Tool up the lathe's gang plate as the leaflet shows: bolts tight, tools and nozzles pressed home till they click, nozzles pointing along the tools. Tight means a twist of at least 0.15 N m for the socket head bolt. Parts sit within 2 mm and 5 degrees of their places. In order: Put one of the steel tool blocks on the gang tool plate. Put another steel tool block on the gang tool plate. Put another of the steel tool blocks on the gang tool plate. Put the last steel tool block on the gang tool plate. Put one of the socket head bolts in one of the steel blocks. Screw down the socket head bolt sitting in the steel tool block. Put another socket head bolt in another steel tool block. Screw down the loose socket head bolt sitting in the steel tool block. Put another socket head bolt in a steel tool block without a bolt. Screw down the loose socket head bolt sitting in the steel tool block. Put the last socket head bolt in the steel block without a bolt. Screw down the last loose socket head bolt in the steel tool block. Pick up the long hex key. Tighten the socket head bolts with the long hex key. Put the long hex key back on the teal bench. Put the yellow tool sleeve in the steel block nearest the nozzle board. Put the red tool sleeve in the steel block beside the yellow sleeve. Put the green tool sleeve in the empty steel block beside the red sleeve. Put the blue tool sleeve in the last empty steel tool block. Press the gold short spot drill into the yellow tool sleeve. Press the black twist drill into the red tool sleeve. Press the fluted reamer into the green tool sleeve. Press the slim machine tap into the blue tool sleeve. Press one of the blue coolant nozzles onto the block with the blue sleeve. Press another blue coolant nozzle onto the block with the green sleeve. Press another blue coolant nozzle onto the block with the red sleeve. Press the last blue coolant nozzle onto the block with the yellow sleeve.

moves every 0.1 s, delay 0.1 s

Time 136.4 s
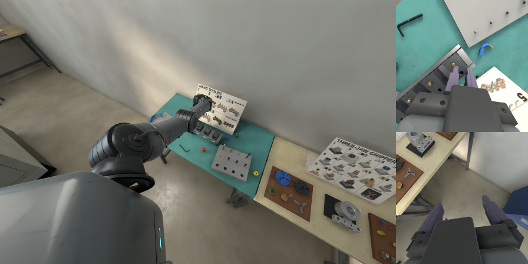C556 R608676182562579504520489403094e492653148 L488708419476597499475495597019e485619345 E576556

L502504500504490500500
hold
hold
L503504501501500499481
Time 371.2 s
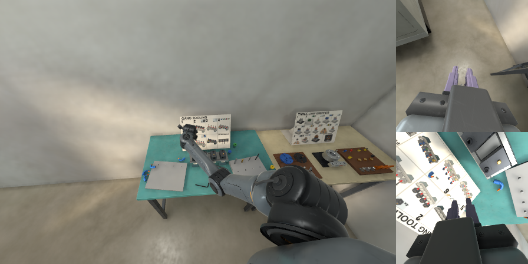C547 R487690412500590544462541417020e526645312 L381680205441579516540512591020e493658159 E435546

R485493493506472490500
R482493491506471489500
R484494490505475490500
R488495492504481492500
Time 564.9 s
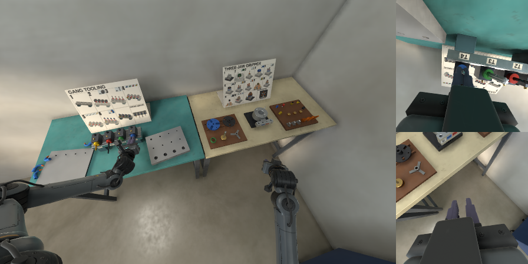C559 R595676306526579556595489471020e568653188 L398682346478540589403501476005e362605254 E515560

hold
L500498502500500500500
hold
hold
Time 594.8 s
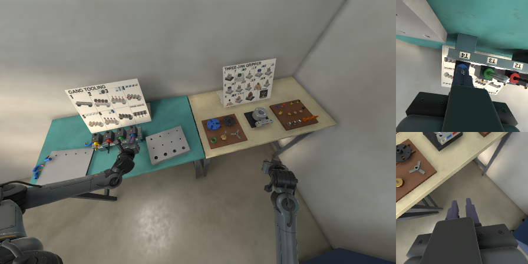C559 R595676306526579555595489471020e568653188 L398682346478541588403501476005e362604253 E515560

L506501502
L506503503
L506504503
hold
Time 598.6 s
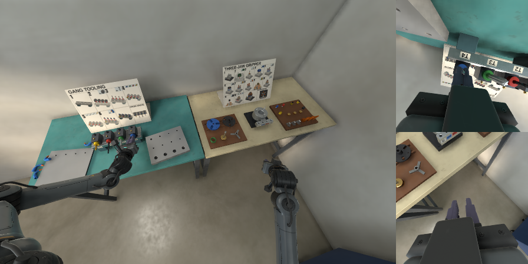C559 R595676306526579555595489471020e568653188 L398682346483541589403508477005e360603252 E515560

L498495505
L499495505
L500494505
L501494506
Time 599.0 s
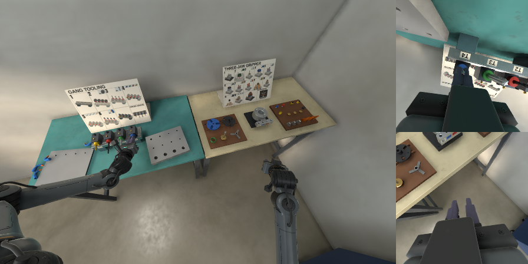C559 R595676306526579555595489471020e568653188 L398682346482542589403508477005e360602252 E515560

L501493506
L502493507
L503494507
L503494508
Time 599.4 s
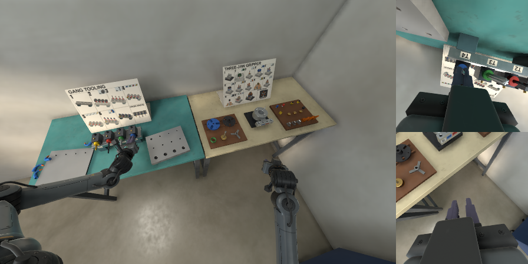C559 R595676306526579555595489471020e568653188 L398682346481542589403507476005e360603252 E515560

hold
L504494507502501500500
L504495508502501501500
hold
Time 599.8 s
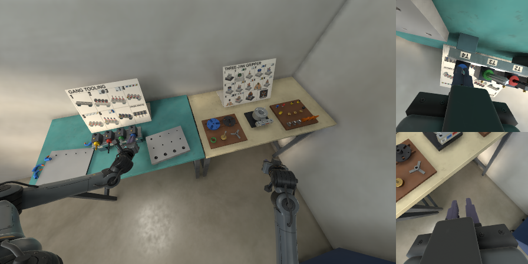C559 R595676306526579555595489471020e568653188 L398681346480542588403506475005e361603252 E515560

L504495507503502498500
L505495507504502496500
hold
L505496508502502500500
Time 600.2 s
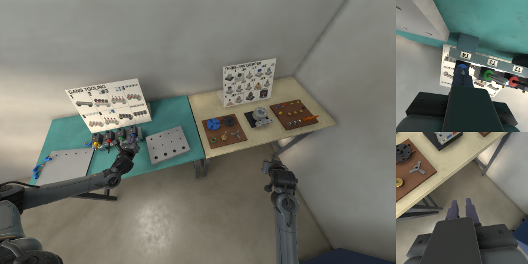C559 R595676306526579555595489471020e568653188 L399682346481541589403508475005e361604252 E515560

L504496507501502502500
L503496507501503502500
L502496506502503502500
L500496505502502501500
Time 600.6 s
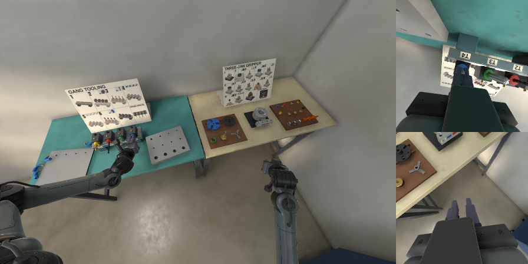C559 R595676306526579555595489471020e568653188 L398682346480542589403505476005e361604252 E515560

hold
hold
hold
L500496506502501501500
L499496509504500501500
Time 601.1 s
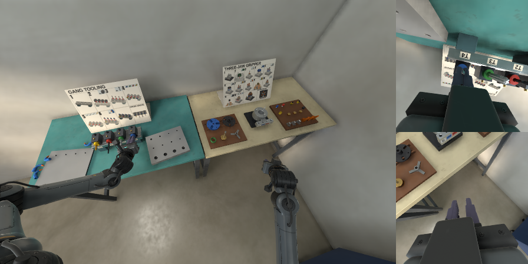C559 R595676306526579555595489471020e568653188 L398682346480541589403504476005e361604252 E515560

L498495511505500502500
L497494513505499503500
L500497503500500499500
L500496503499502497500
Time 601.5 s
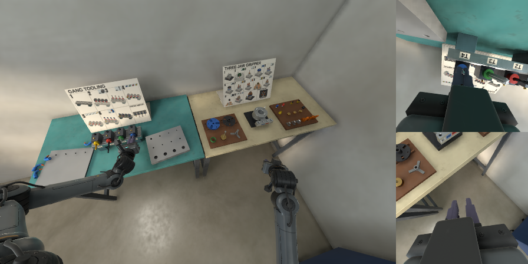C560 R600676305526579555595489471020e573652188 L403681345478539589403502475005e367605252 E515560

L500497503501502498500
hold
hold
hold
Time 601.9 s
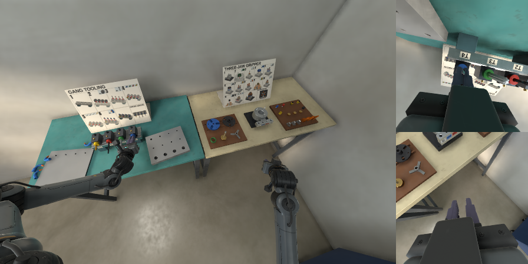C559 R595676306526579555595489471020e568653188 L398682346480541589403505476005e361604252 E515560

L500497504501501499500
L500496504
hold
L500497505
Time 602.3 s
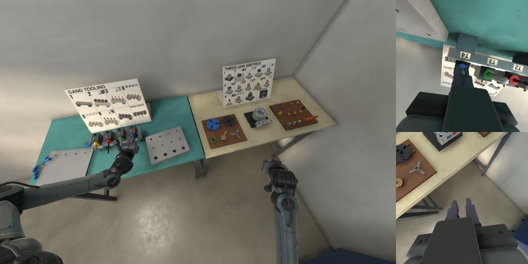C559 R595676306526579555595489471020e568653188 L398682346480541589403505476005e361604252 E515560

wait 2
L499497505
L499496505
L500496505
L501496505
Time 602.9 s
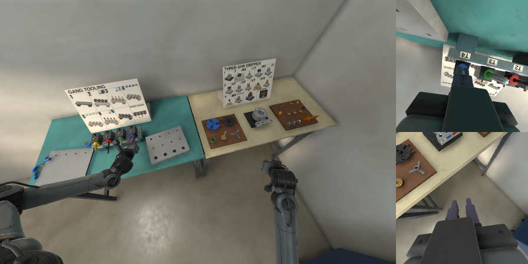C559 R595676306526579555595489471020e568653188 L398682346480541589403505476005e361603252 E515560

L501496506
L501497506
L502498506
hold
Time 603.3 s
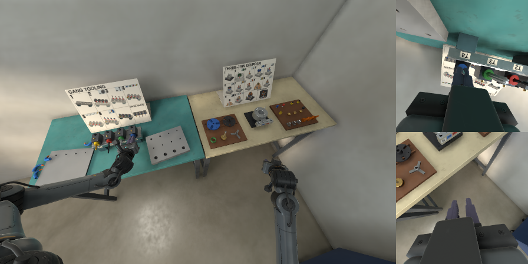C559 R595676306526579555595489471020e568653188 L398682346480541589403505476005e361604252 E515560

L501498505
L500499505501502499500
hold
hold
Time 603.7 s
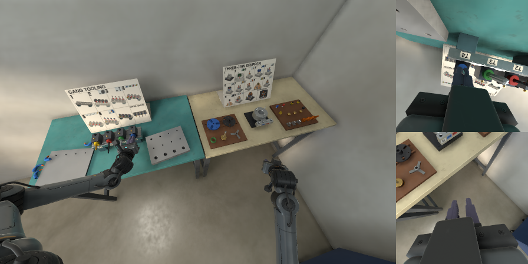C559 R595676306526579555595489471020e568653188 L398682346481541589403506476005e361604252 E515560

L500499504
L499499504
L499498503
L499497504
hold
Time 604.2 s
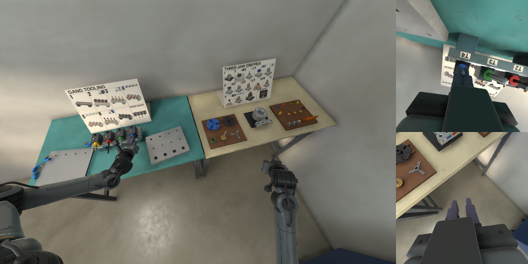C559 R595676306526579556595489471020e568653188 L398682346481541589403506477005e361603252 E515560

L499496504
L500496504
L500495505
L501494505
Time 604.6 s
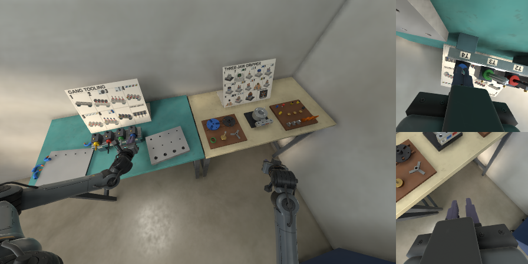C559 R595676306526579555595489471020e568653188 L398682346481541589403506477005e361603252 E515560

hold
L502495506
L503494507
hold
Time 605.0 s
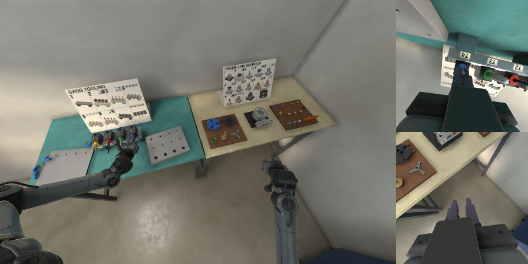C559 R595676306526579555595489471020e568653188 L398681346481542589403505476005e361603252 E515560

L504495507
L504496507
L505496507
L505497507
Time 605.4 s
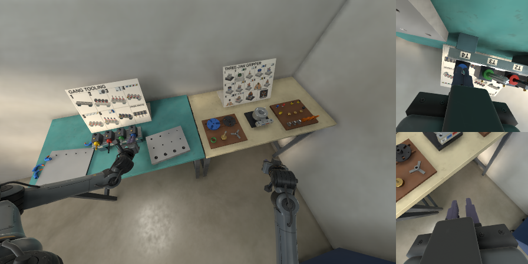C559 R595676306526579555595489471020e568653188 L398681346480542589403505476005e361604252 E515560

L505498507
hold
L504498506501502500500
L502498505501502501500
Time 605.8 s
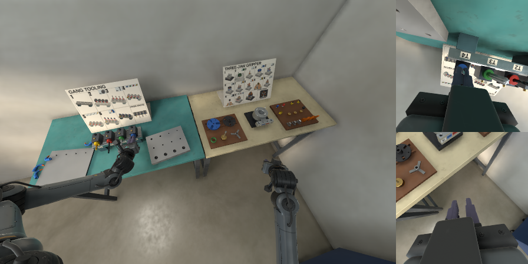C559 R595676306526579555595489471020e568653188 L399682346479541589403505475005e362604252 E515560

L501498505
L500497505501502501500
L499497504
L499496504
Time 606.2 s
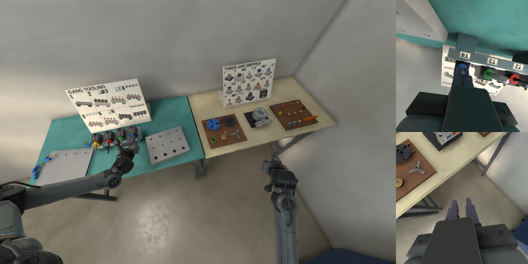C559 R595676306526579555595489471020e568653188 L398682346480541589403503476005e361604252 E515560

L498496504
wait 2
L498497505
L497497505
L496497504
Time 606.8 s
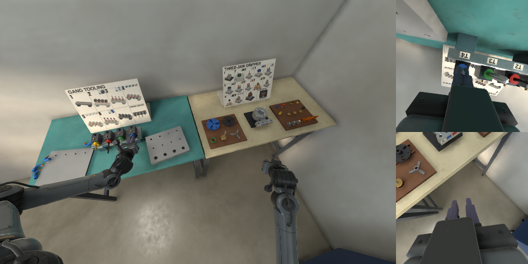C559 R595676306526579555595489471020e568653188 L398682346480541589403503477005e361604252 E515560

L495497504
hold
L494497504
L493497503
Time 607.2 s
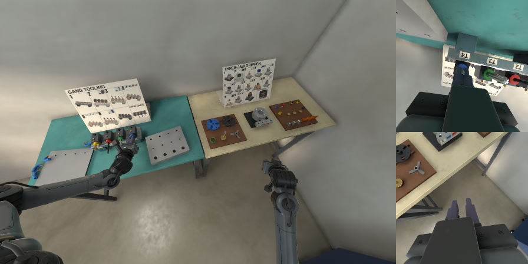C559 R595676306526579555595489471020e568653188 L398682346481541589403504477005e361603252 E515560

L492496503
L491495503
hold
L490494504
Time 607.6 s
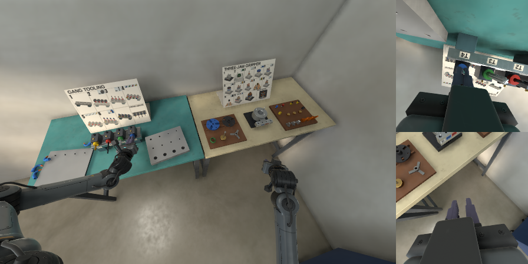C559 R595676306526579556595489471020e568653188 L398682346482541589403504478005e360603252 E515560

L492494504
L493495505502500501500
L494495506502501500500
L495495507
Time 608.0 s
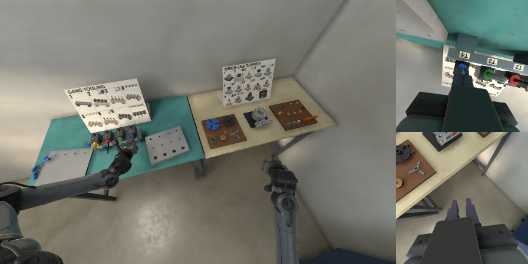C559 R595676306526579555595489471020e568653188 L398682346482541589402505479005e360602252 E515560

hold
L494494505
L494492503
L495491503502501501500
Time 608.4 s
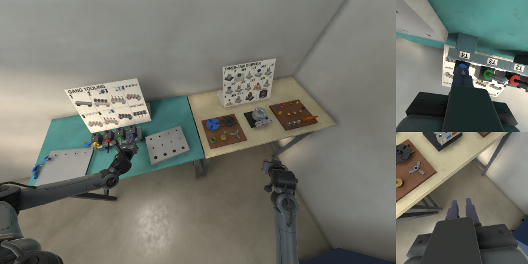C559 R595676306526579555595489471020e568653188 L398682346483541589402505479005e360602252 E515560

L495490504
L495491506503501500500
L495491507503500499500
hold
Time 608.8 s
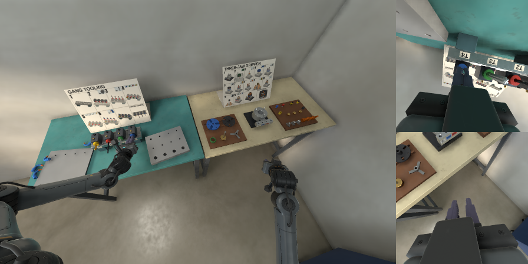C559 R595676306526579555595489471020e568653188 L398681346483542589402505479005e360602252 E515560

L495493507503501499500
L496495508
L497496507
L497497507502501500500
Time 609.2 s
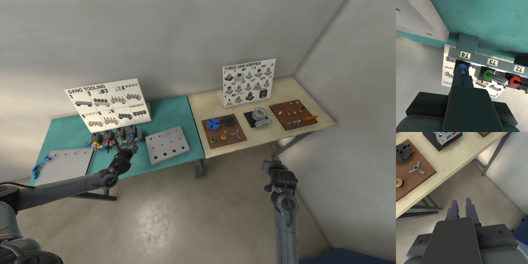C559 R595676306526579555595489471020e568653188 L398682346484541590403508479005e360602252 E515560

L498498507502501499500
hold
L499497506
L499497505
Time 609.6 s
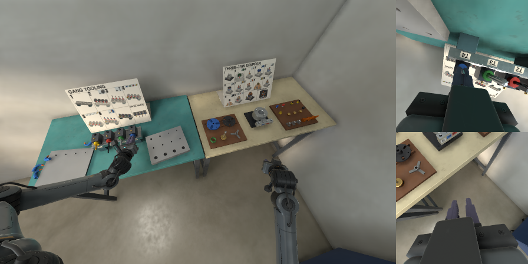C559 R595676306526579555595489471020e568653188 L398682346484540590403509479005e360603252 E515560

hold
L500497505
L501496505
L502497505
L503497506
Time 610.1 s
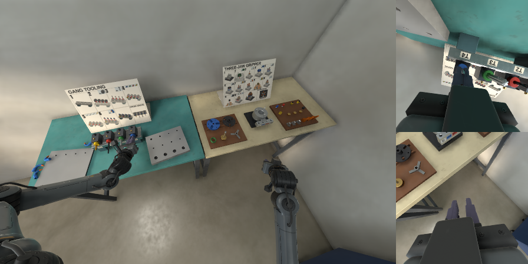C559 R595676306526579555595489471020e568653188 L398682346484541590403508479005e360603251 E515560

hold
L505497506
L506497506
L506498506
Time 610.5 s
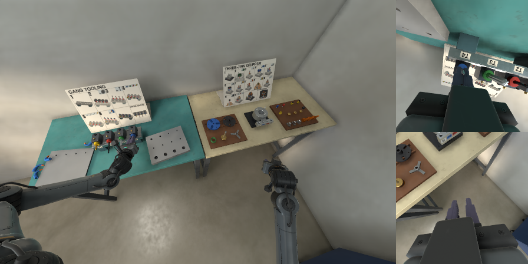C559 R595676306526579555595489471020e568653188 L398682346483541590403508478005e361603252 E515560

L507499507
L508500507
L507500506501502499500
L504498505501502499500
